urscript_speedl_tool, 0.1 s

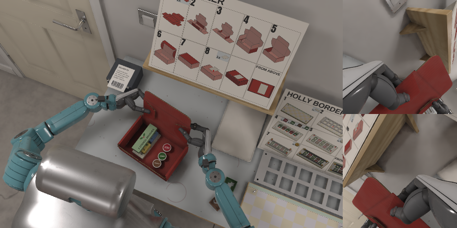R 52 1241 472, -83 0 56, 56 10 82, 1, tips 15 28 124, 20 44 123, 5 45 124. L -78 1264 557, 83 0 -56, -56 -9 -82, 4, tips 16 -29 124, 21 -47 125, 4 -47 125. Base. Camera 2281, 0 92 39, 100 0 0

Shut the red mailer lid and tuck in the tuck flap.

speedl(in_tool([0.000, 0.000, 0.000, 0.00, 0.00, 0.00]), a=5) # right
rq_move(255) # right
set_thumb([0.000, 0.000, 0.000]) # right
set_index([0.000, 0.000, 0.000]) # right
set_middle([0.000, 0.000, 0.000]) # right
speedl(in_tool([-0.012, -0.009, -0.007, 0.00, 0.00, 0.00]), a=5) # left
rq_move(241) # left
set_thumb([0.000, 0.013, 0.005]) # left
set_index([-0.001, -0.016, 0.002]) # left
set_middle([0.008, -0.021, 0.004]) # left
set_base([0.000, 0.000, 0.00])
